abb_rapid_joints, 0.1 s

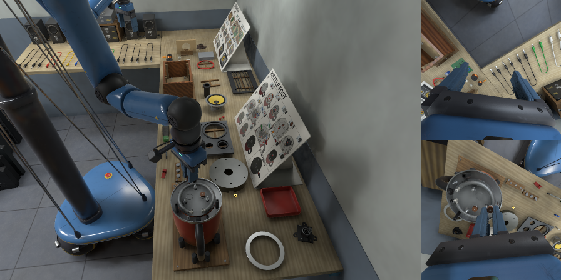R joints 85 17 93 0 -110 -82, 120 -666 247, 1 1 -100, 5 100 1, 13. L joints 12 18 97 0 -114 -3, 520 309 271, 0 0 -100, -16 99 0, 94. Torso joints 827. Base. Camera -156 -1038 841, 49 51 -70, 72 -69 0
T_ROB_R: MoveAbsJ [85.2,17.2,92.9,0.5,-110.4,-81.9], vmax, fine, tool0;
T_ROB_R: g_MoveTo 13.1;
T_ROB_L: MoveAbsJ [12.0,17.7,96.7,0.1,-114.4,-2.8], vmax, fine, tool0;
T_ROB_L: g_MoveTo 94.0;
Set_torso [827.1];
Set_base [0.0,0.0,0.0];

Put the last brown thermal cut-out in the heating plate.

T_ROB_R: MoveAbsJ [87.6,20.1,87.1,0.0,-107.2,-81.0], vmax, fine, tool0;
T_ROB_R: g_MoveTo 0.2;
T_ROB_L: MoveAbsJ [12.1,17.7,96.5,0.1,-114.3,-2.9], vmax, fine, tool0;
Set_base [0.0,-0.2,0.0];
